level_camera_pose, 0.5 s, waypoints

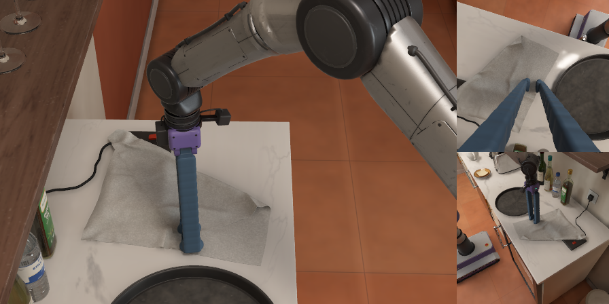R -91 1149 1056, 0 100 2, 14 2 -99, 22. Camera 2085, -1 66 75, 100 1 0
R477787514500600502514502401022

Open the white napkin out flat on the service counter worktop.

R477788515500600502514502401038
